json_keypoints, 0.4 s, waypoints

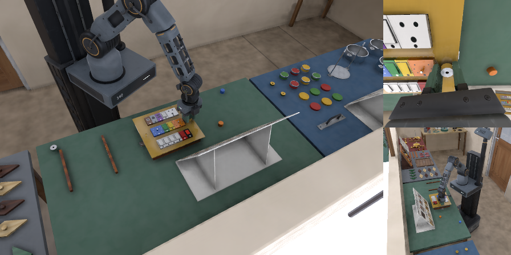R 470 78 73, 0 1 -100, 26 97 1, 25. Base. Camera 878 -543 919, -33 53 -78, 80 59 6
{"arm": {"points": [469.6, 76.7, 193.3, 464.3, 56.0, 73.1, 476.0, 99.3, 73.5]}, "base": [0.0, 0.0, 0.000]}

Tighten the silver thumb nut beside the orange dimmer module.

{"arm": {"points": [469.4, 76.5, 193.2, 460.9, 60.9, 73.0, 479.4, 93.6, 73.4]}}
